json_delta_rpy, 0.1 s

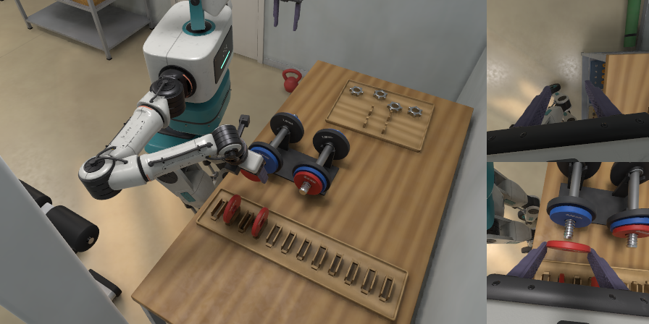R 304 -304 118, 12 40 -91, 96 -29 0, 88. L 270 481 158, 0 0 -100, 98 -17 0, 75. Base. Camera 470 -989 988, -17 63 -76, 97 25 -1

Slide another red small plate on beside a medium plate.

{"right": {"position": {"x": 1.0, "y": 1.3, "z": -8.7}, "grip": 0.61}}
